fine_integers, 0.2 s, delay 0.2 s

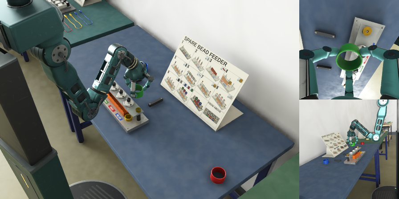R 423 -52 139, 0 -1 -100, -85 53 -1, 53, tips 0 -35 145, 30 17 142, -30 17 142. Base. Camera -346 -779 1078, 55 47 -69, 64 -77 -1
42254,-5152,13866,15145,-27475,140,5255,0,-3451,14453,3013,1739,14233,-2982,1721,14219,0,0,0

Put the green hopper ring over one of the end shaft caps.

42197,4980,15867,17116,-26331,-19,3807,0,-2469,14043,1899,1032,13827,-1879,1020,13812,-8,0,-4
